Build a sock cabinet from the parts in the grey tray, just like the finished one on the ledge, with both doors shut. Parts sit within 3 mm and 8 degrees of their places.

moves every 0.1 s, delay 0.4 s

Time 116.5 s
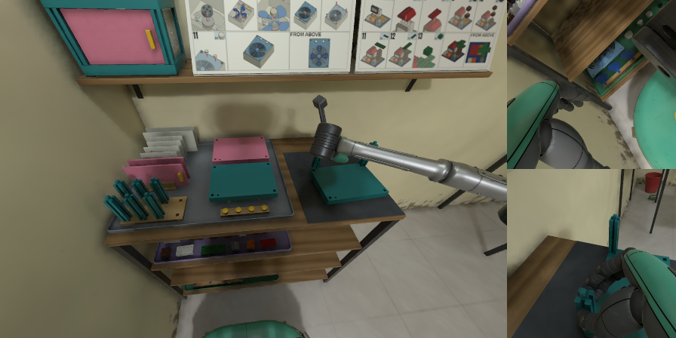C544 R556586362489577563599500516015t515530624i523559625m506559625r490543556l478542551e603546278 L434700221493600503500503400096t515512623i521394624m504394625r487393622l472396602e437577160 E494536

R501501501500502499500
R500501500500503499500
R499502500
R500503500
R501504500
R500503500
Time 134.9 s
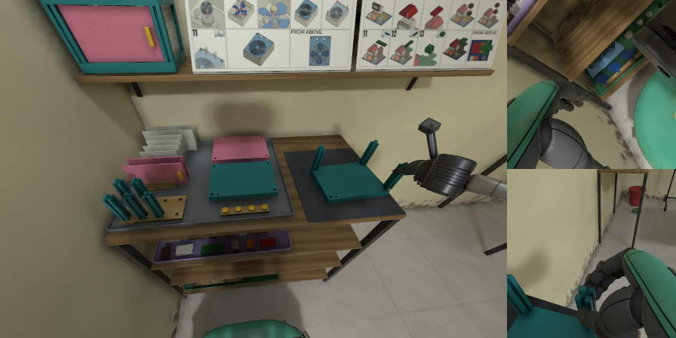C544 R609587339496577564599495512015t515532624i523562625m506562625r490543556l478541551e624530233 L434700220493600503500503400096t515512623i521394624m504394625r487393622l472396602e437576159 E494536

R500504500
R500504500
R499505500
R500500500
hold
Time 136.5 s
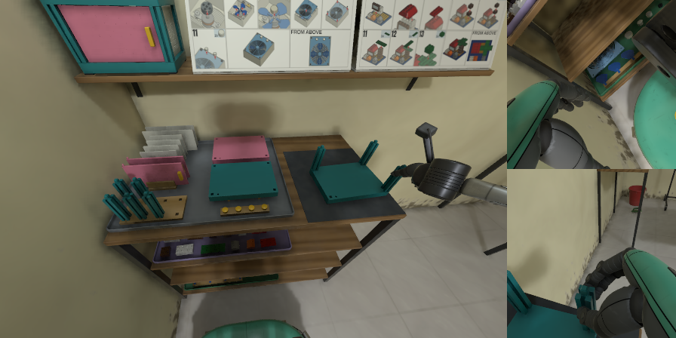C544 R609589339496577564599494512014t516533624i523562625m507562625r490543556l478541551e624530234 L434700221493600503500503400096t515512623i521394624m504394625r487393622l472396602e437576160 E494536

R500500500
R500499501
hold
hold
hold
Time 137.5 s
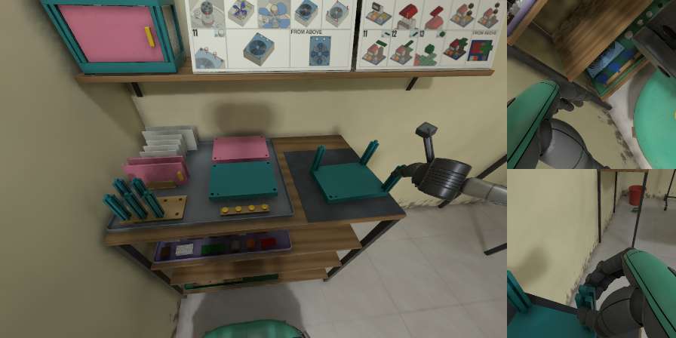C544 R609589339496577564599495512015t515533624i523562625m507562625r490543556l478541551e624530233 L434700220493600503500503400096t515512623i521394624m504394625r487393622l472396602e437576159 E494536

Rt500498500i500503500m500503500
Rt499491500i500508500m500508500r500500503l500500502
Ri500506500r500499504l500499503
Ri500504500m500504500r500498507l501498506
hold
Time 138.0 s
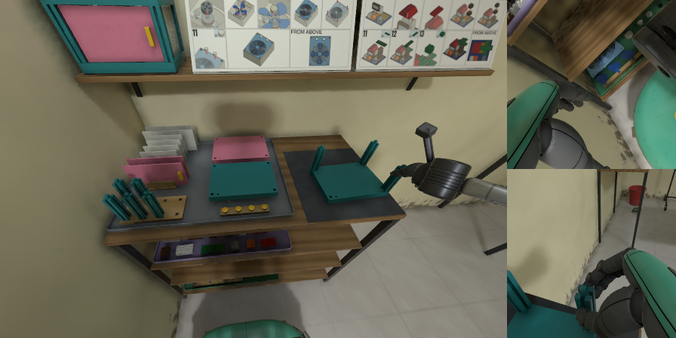C544 R609589339496577564599495512020t515530624i523565625m507565625r490543556l478541551e624530233 L434700220493600503500503400096t515512623i521394624m504394625r487393622l472396602e437576159 E494536

Rr500501503l500500503
Rr500500502l500500502
Rr500500502l500500502
Rr500499503
Rr500499501
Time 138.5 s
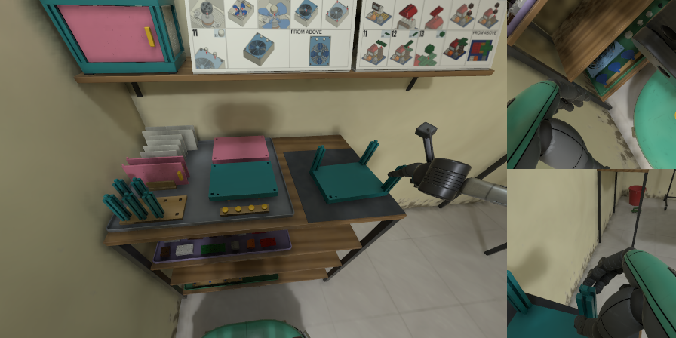C544 R609589339496577564599495512035t515522624i523572625m507572625r490541563l479539557e624530233 L434700220493600503500503400096t515512623i521394624m504394625r487393622l472396602e437576159 E494536

Rr500499501
hold
R500498499t501502500i500499500
R500496497t501508499i500496500m499497500r500500499l500500499
R500491494t500502500i500499500m499500500r500501500l500499500
R500486490t500508498i500496499m500496499r500501499l500500499
R498481489t500498500i500501500m500500501r500500501l500500501
R493476490
R483472495500499500500m500501501
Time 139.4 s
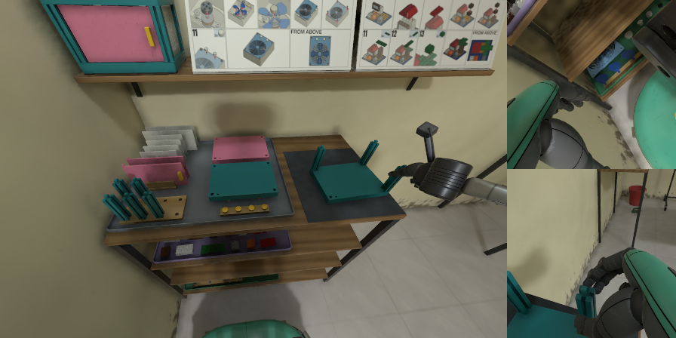C544 R609588338496577564599495512029t515526624i523569625m506570625r490540566l479539559e624530232 L434700220493600503500503400096t515512623i521394624m504394625r487393622l472396602e437576159 E494536

R473471500500497500500
R463475504499494501500
R456483506499491501500
R451489506500488502500
R449492505500486502500
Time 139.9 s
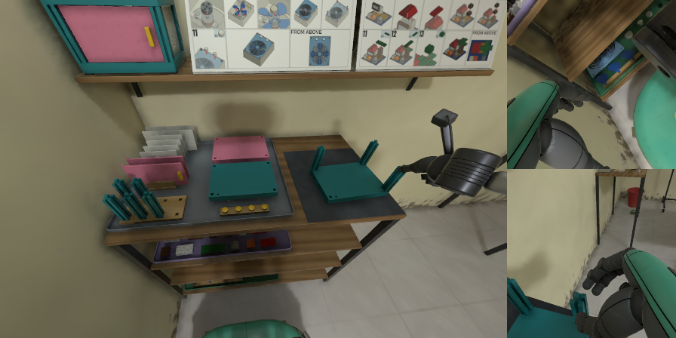C544 R603575334495577564599495514030t515525624i523570625m506570626r490540566l478539560e624528229 L434700220493600503500503400096t515512623i521394624m504394625r487393622l472396602e437576160 E494536

R448493504500486502500
R448493504499486502500
R447494504499485502500
R448495503500485502500
R448497501500485501500
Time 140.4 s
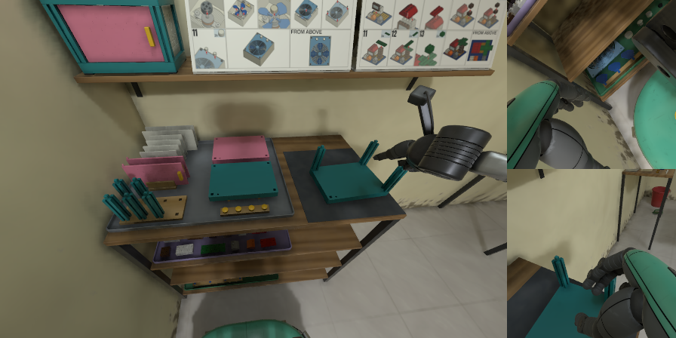C544 R580569336482577561595497531031t515524624i523570625m506570626r490540566l478539560e624530239 L434700220493600503500503400096t515512623i521394624m504394625r487393622l472396602e437576159 E494536

R448499499500484501500e491503527
R448501497500483501500
R448501496500482500500
R447503495500482500500
R447502496500482500500
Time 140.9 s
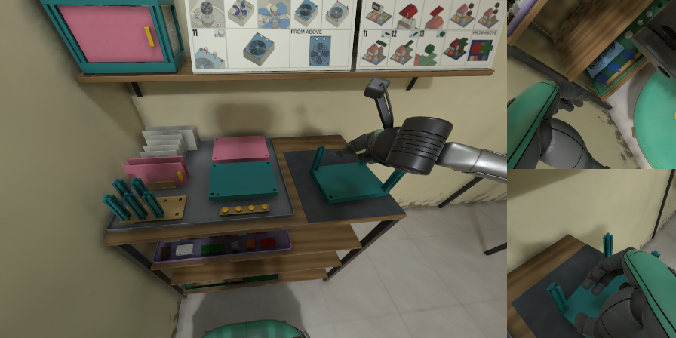C544 R552567337465577554584500555031t515524624i523570625m506570626r490540566l478539560e620534254 L434700220493600503500503400096t515512623i521394624m504394625r487393622l472396602e437576159 E494536

R448502496500483501500
R448502496500483501500
R448502496500483501500e478504527
R448502496500482500500e477502527
R448502496500483500500
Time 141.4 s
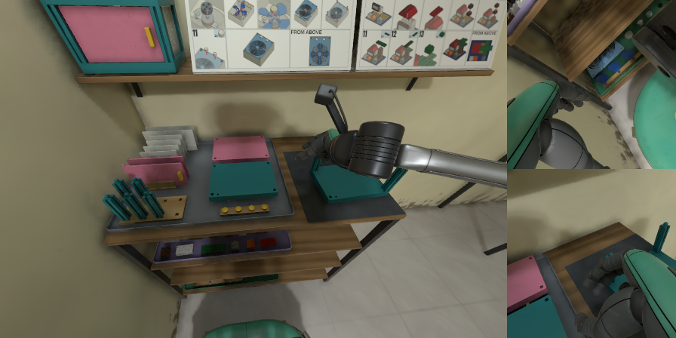C544 R525568335450577540562500578031t515524624i523570625m506570626r490540566l478539560e612537269 L434700220493600503500503400096t515512623i521394624m504394625r487393622l472396602e437576159 E494536

R448505494500484500500
R448505491500486501500
R449507488500487501500
R450507486500488500500
R449508486500488500500
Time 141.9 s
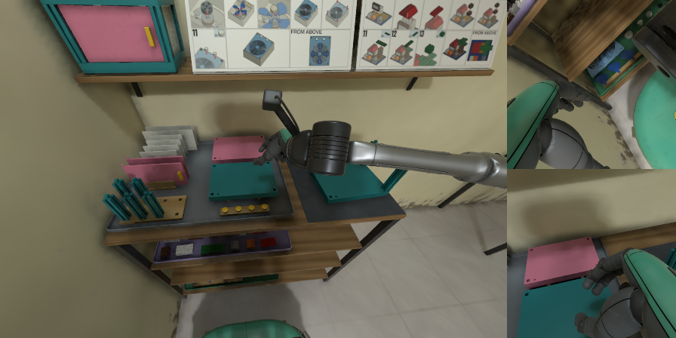C545 R497569332441577523536500593031t515524624i523570625m506570626r490540566l478539560e599539283 L434699220493600503500503400096t515512623i521394624m504394625r487393622l472396602e437576159 E494536

R449508486500488501500
R450508486501488501500
R450508487501488500500
R451509487500488500500e462502511
R454511488500489501500
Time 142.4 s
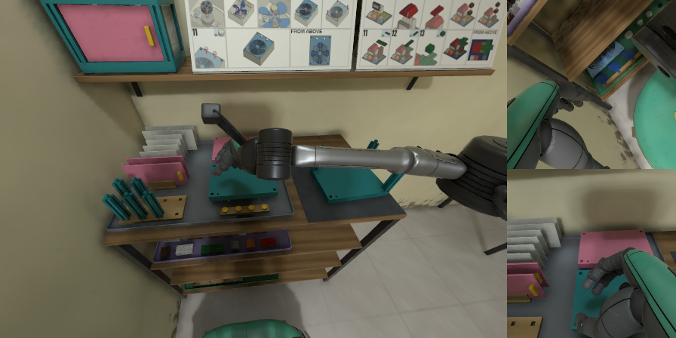C545 R468573325437577507512501599031t515524624i523570625m506570626r490540566l478539560e580543294 L434699220493600503500503400096t515512623i521394624m504394625r487393622l472396602e437576159 E494536

R460513490500492501500
R468517493500495500500
R476519497
R481520499
R484519499
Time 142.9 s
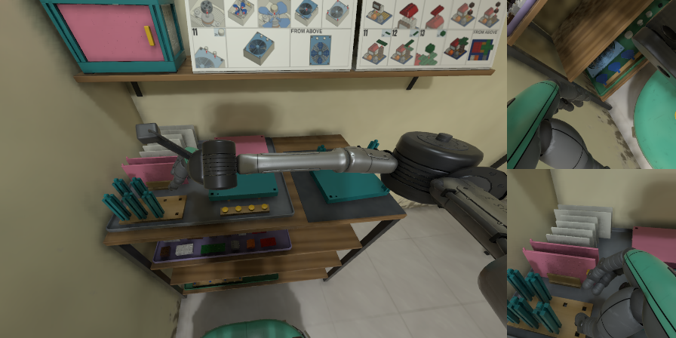C545 R443579318436577495492500600031t515524624i523570625m506570626r490540566l478539560e562546299 L434699220493600503500503400096t515512623i521394624m504394625r487393622l472396602e437576159 E494536

R486516499
R489514499
R491511499
R494507499
R497504500
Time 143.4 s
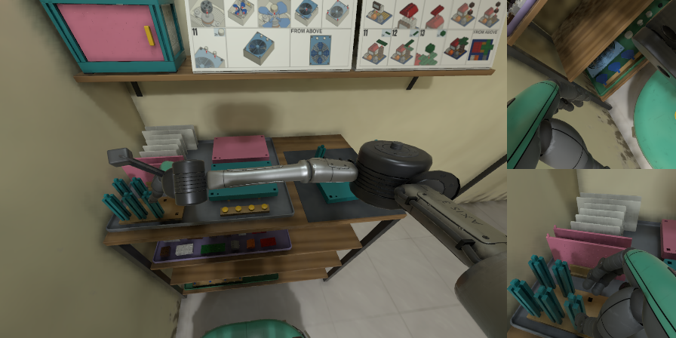C545 R434588317436577494490500600031t515524624i523570625m506570626r490540566l478539560e551551299 L434699220493600503500503400096t515512623i521394624m504394625r487393622l472396602e437576159 E494536

hold
hold
hold
hold
R500500500500500501500t500502500i500497500m500496499
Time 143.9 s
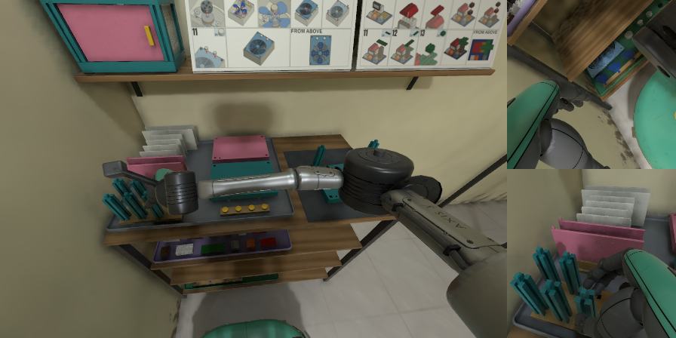C545 R430592316436577494491500600031t515524624i523570625m506570626r490540566l478539560e549553298 L434699220493600503500503400096t515512623i521394624m504394625r487393622l472396602e437576159 E494536

Rt500504500i500495500m500494499
hold
Rt500504500i500495500m500496500
Ri500495500m500496500
Rt500503500i500495500m500496500
R501500500t500501500i500495500m500496500
Rt500502500i500498500m500499500
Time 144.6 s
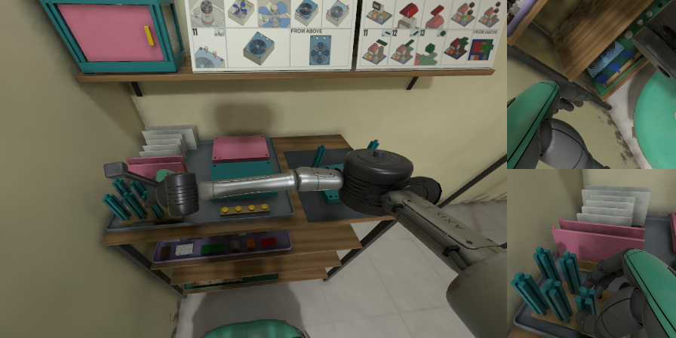C545 R430592316436576494491500600021t515528624i523565625m506564625r490540566l478539560e549553298 L434699220493600503500503400096t515512623i521394624m504394625r487393622l472396602e437576159 E494536

Rt500509497i500496498m500497498r500500498l501500498
Rt501516495i499494497m500495497r500500497
Rt501517495i499493497m500494497r500500497l501500497
Ri498492497m499493497r500500497
Rr500500497l501500498
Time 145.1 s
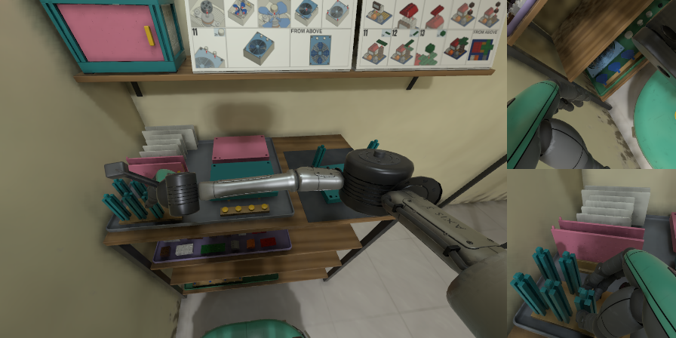C545 R430592316436576494491500600017t515529624i524561626m506561625r490540566l479539559e549553298 L434699220493600503500503400096t515512623i521394624m504394625r487393622l472396602e437576159 E494536

Rr500500497l500500498
Rt502515495r500500497l500500498
hold
Rr500501497l500501498
hold
R500498499
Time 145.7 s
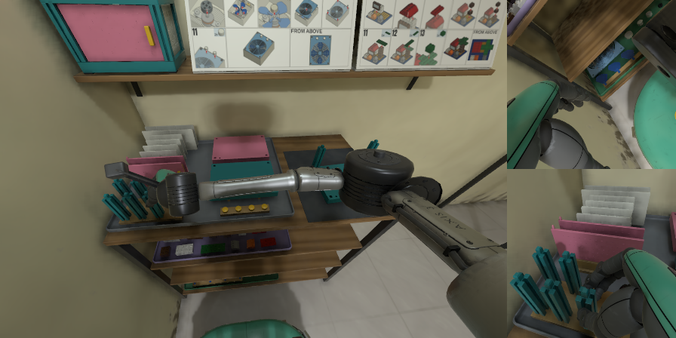C545 R430592316436576494491500600015t515531624i523561625m506561625r490540559l479540554e549553298 L434699220493600503500503400096t515512623i521394624m504394625r487393622l472396602e437576159 E494536

R500496499r500501498l500501498
R500493500
R501489500
R504484500r499502499
R508480501
R515478503500501500500
R523478505500503500500
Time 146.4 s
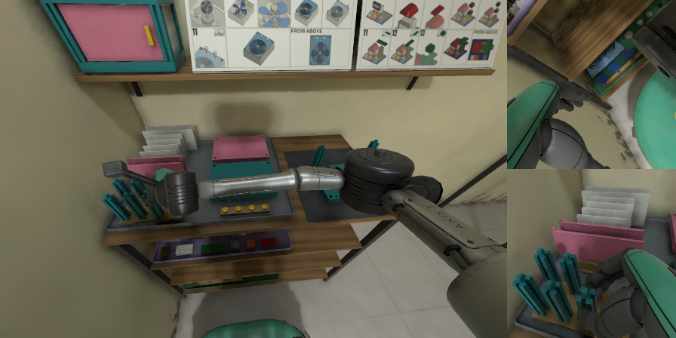C545 R430590316436576494491500600015t515531624i523561625m506561625r490541556l478541551e549552298 L434699220493600503500503400096t515512623i521394624m504394625r487393622l472396602e437576159 E494536

R533482508500507500500
R541487510500510500500
R547491512500512500500
R549492513500513500500
R549493513499513499500
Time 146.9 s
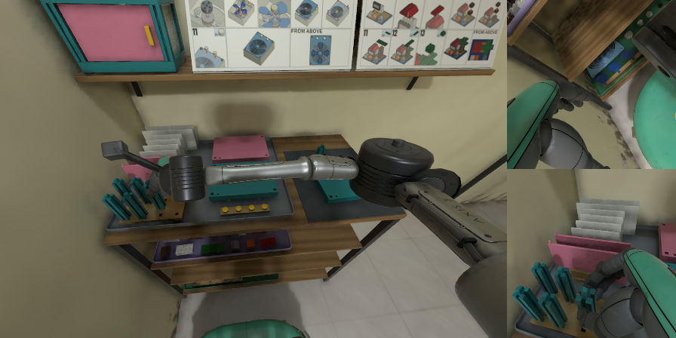C545 R438580318435576496494500600015t515531624i523561625m506561625r490543556l478541551e558547299 L434699220493600503500503400096t515512623i521394624m504394625r487393622l472396602e437576159 E494536

R549493512499513499500
R549492512500514500500
R550492513500514500500
R550493513500514500500
R550494513500514499500
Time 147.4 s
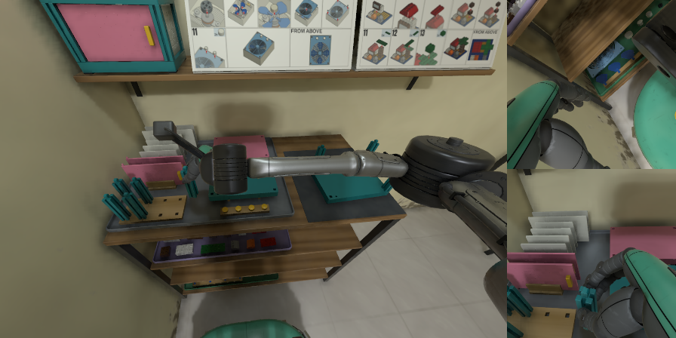C545 R462576324436576510515500599015t515531624i523561625m506561625r490543556l478541551e576545296 L434699220493600503500503400096t515512623i521394624m504394625r487393622l472396602e437576159 E494536

R549497510500516499500
R549500507499517500500
R548504504499518500500
R548506503500518500500
R548507502500519499500
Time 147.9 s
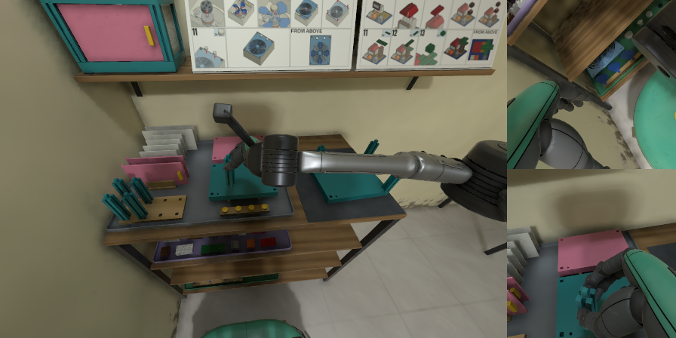C545 R488572331441576526539500592015t515531624i523561625m506561625r490543556l478541551e592543287 L434699220493600503500503400096t515512623i521394624m504394625r487393622l472396602e437576159 E494536

R548506502500519499500e518496482
R547507502500519500500e517495482
R546507501500519500500
R544507498499519499500
R541504496499519499500
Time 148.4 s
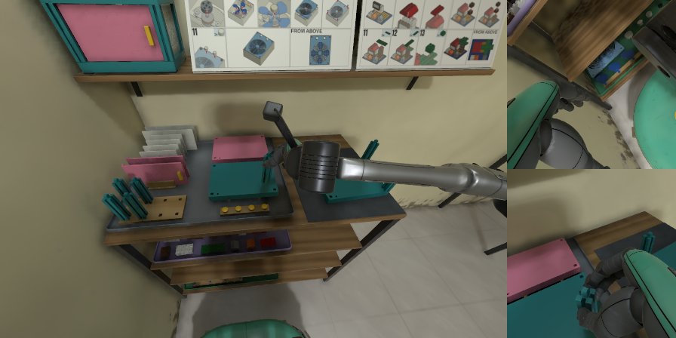C544 R516575334453576544569500572015t515531624i523561625m506561625r490543556l478541551e604542278 L434700220493600503500503400096t515512623i521394624m504394625r487393622l472396602e437576159 E494536

R538503494500519500500
R536503492500519500500
R534503491500519499500t501515496l500501500
R533504491500518499500
R530506494500515500500
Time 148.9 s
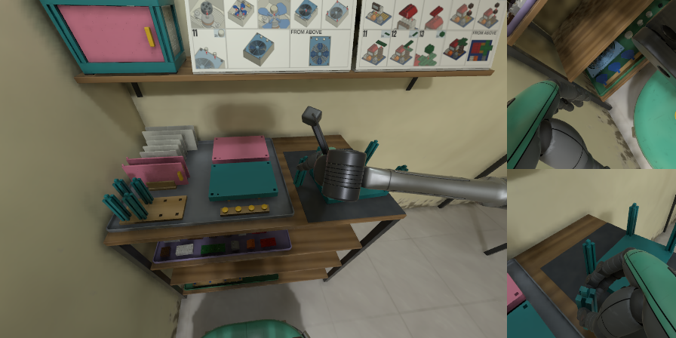C544 R539577333470576557589501546015t515531624i523561625m506561625r490543556l478541551e611541269 L434700220493600503500503400096t515512623i521394624m504394625r487393622l472396602e437576159 E494536

R526509497499511500500
R521511501499507500500
R515513503
R509511503
R506508502
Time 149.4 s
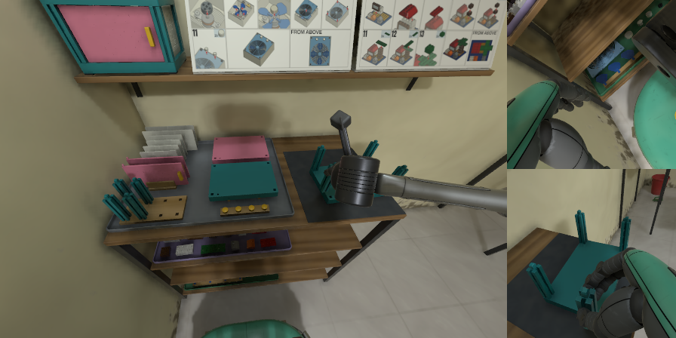C544 R556580329487577563598501519015t515531624i523561625m506561625r490543556l478542551e614541264 L434700220493600503500503400096t515512623i521394624m504394625r487393622l472396602e437576159 E494536

hold
hold
R500500500
hold
hold
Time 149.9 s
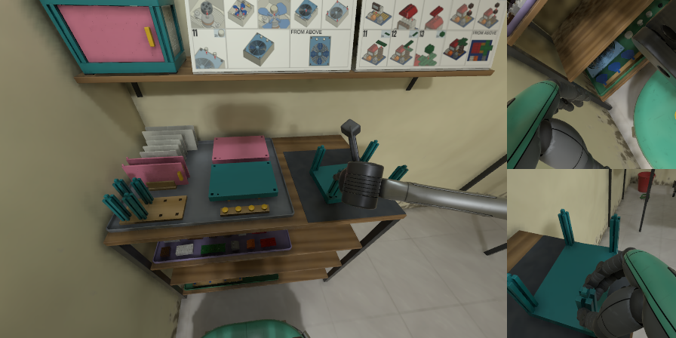C544 R561585330489577563599501516015t515531624i523561625m506561625r490543556l478542551e616541261 L434700220493600503500503400096t515512623i521394624m504394625r487393622l472396602e437576159 E494536

R500501500
R499502501500499499500
R499503501
R500503501
R501503500
R500503500
R500503500
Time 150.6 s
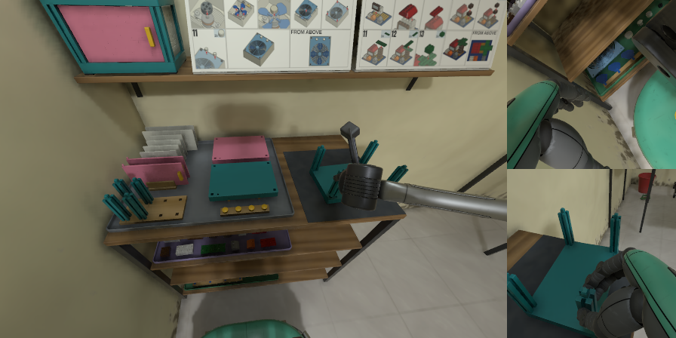C544 R561586331489577563598500517015t515531624i523561625m506561625r490543556l478542551e616541261 L434700220493600503500503400096t515512623i521394624m504394625r487393622l472396602e437576159 E494536

R500504500
R500504500
R500504499
R500503499
R500503500
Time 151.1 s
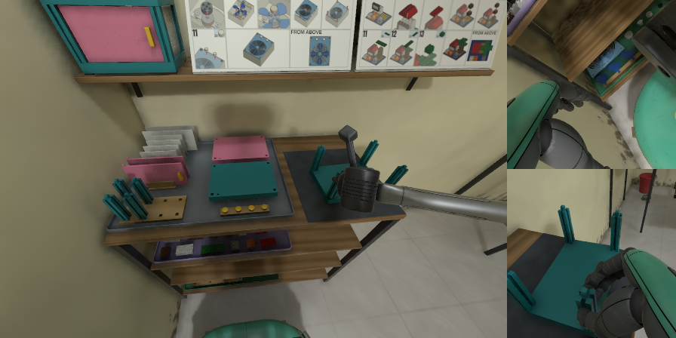C544 R561588331489577563598500517015t515531624i523561625m506561625r490543556l478542551e616542261 L434700220493600503500503400096t515512623i521394624m504394625r487393622l472396602e437576159 E494536

R500504500
R500505500
R500499500
hold
R500500501
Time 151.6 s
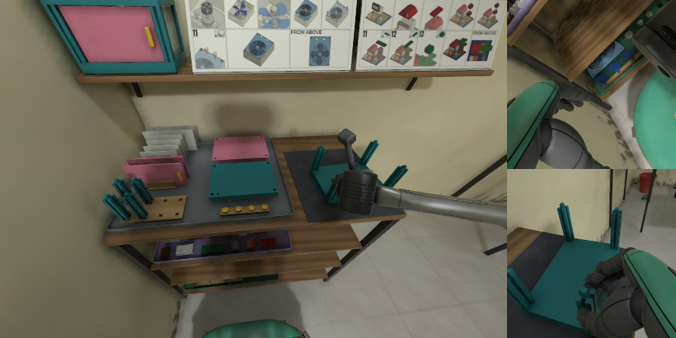C544 R561589331489577563598500517015t515531624i523561625m506561624r490543556l478542551e616542261 L434700221493600503500503400096t515512623i521394624m504394625r487393622l472396602e437576160 E494536

hold
hold
hold
R500502500
R500504500
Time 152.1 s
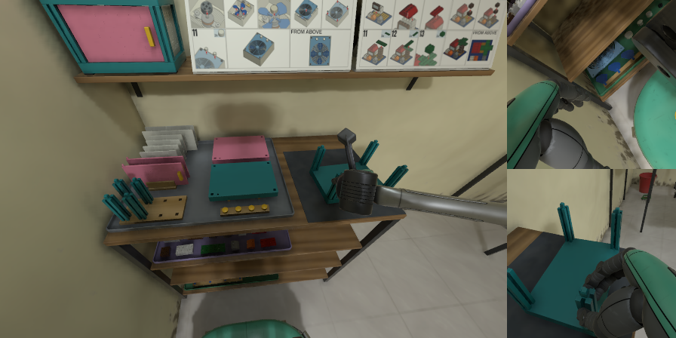C544 R561589331489577563598500517015t515531624i523561625m506561624r490543556l478542551e616542261 L434700220493600503500503400096t515512623i521394624m504394625r487393622l472396602e437576159 E494536

R500505500t500515495m500493498
R500506501
R500506501
hold
R500502500
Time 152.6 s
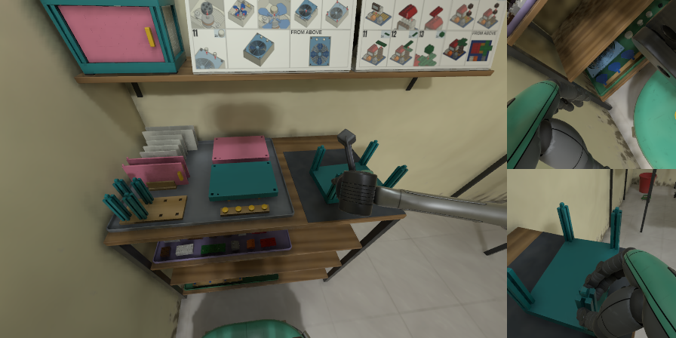C544 R561590331489577563598500517015t516531624i523561625m506561624r490543556l478542551e616542261 L434700221493600503500503400096t515512623i521394624m504394625r487393622l472396602e437576160 E494536

R500500501
R500499501
hold
hold
Rt500511497i500494499m500494498
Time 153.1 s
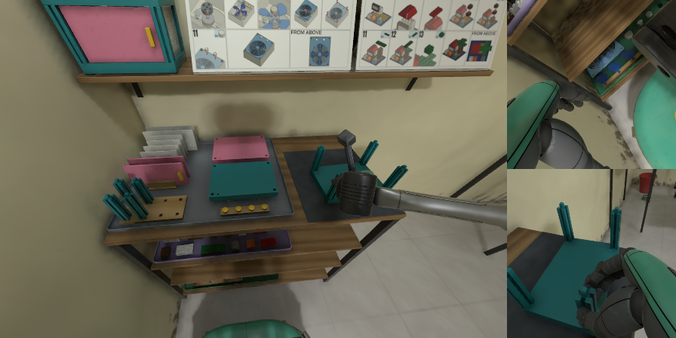C544 R561589331489577563598500517015t515531624i523561625m506561625r490543556l478542551e616542261 L434700220493600503500503400096t515512623i521394624m504394625r487393622l472396602e437576160 E494536

Rt500504499i500498499m500498499
Rt500499500i500501500m500501500
Rt500499500
Rt500498500i500502500m500502500
Rt500498500i500502500m500502500
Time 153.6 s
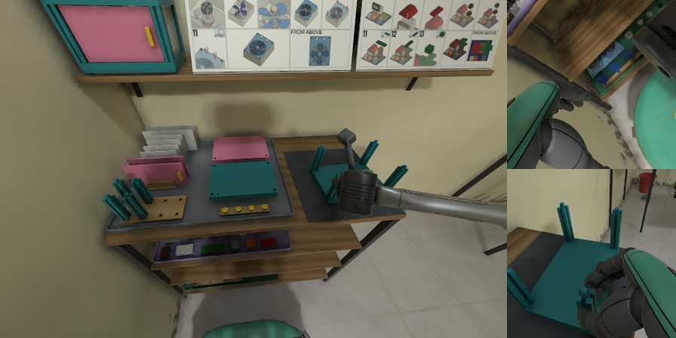C544 R561589331489577563598500517017t515530624i523562625m506562625r490543556l478542551e616542261 L434700220493600503500503400096t515512623i521394624m504394625r487393622l472396602e437576159 E494536

Rt500494500i500506500m500507500r500499501l500499501
Rt500493500i500508500m500508500r500499502l501498504
Ri500507500m500507500r500498506l500499503
Rr500499504l501498505
Rr500499507l500500503
Rl500500503
Rr500499503l500500502
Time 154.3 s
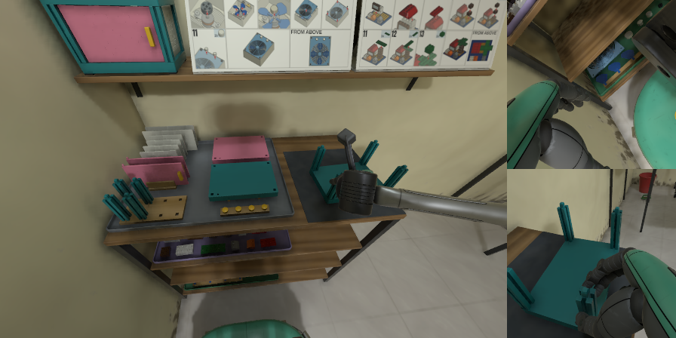C544 R561589331489577563598500517032t515523624i523570625m506570625r490542558l478541553e616542261 L434700220493600503500503400096t515512623i521394624m504394625r487393622l472396602e437576159 E494536

Rr500500501
hold
Rr500500501l501500501
hold
R500499500
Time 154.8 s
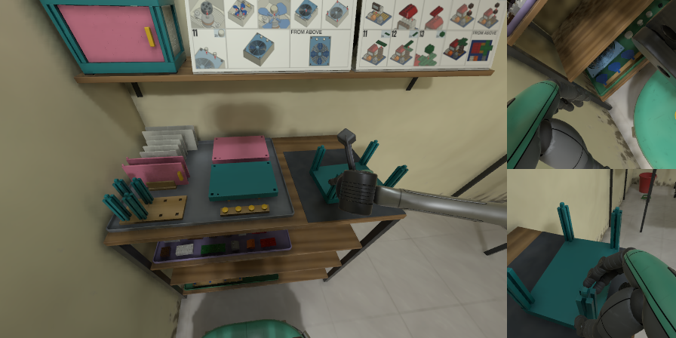C544 R561589331489577563598500517036t515521624i523572625m506572625r490540566l479540559e616542261 L434700220493600503500503400096t515512623i521394624m504394625r487393622l472396602e437576159 E494536

R501497499l500499501
R501495497
R501491494
R500487491
R497482490
R492479492
R484477495500499500500
R477477499499498500500
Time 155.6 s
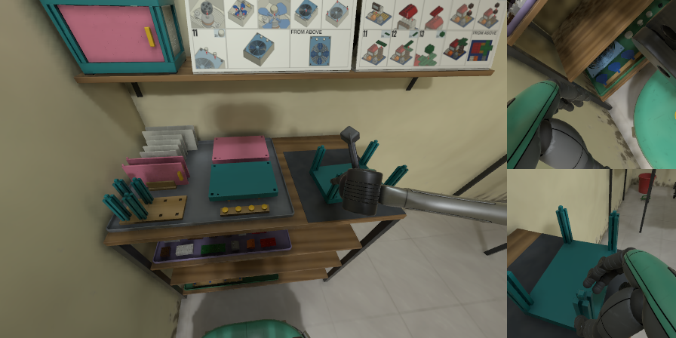C544 R561585328489577563598500517036t515521624i523572625m506572625r490540566l478539560e617541259 L434700220493600503500503400096t515512623i521394624m504394625r487393622l472396602e437576159 E494536

R472479502497495499500
R470483503495491497500e484496526
R471488502494488496500e486490522
R472493501493485495500e488486518
R473495501492484495500e489486515
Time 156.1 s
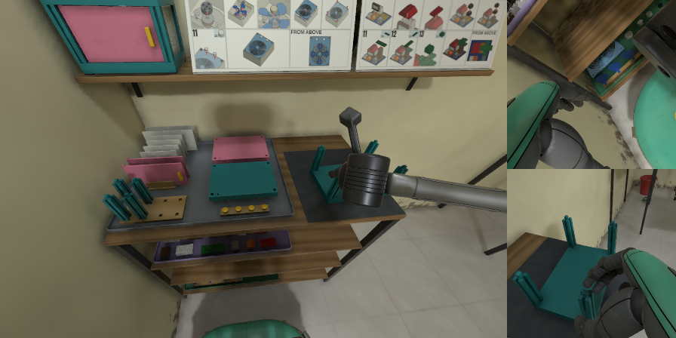C544 R552575326487578561598500521036t515521624i523572625m506572625r490540566l478539560e613541267 L434700220493600503500503400096t515512623i521394624m504394625r487393622l472396602e437576159 E494536

R474495502491484495500e489489514
R474495502491484495500
R474495501491484495500
R474495502491484495500
R474495502491484495500
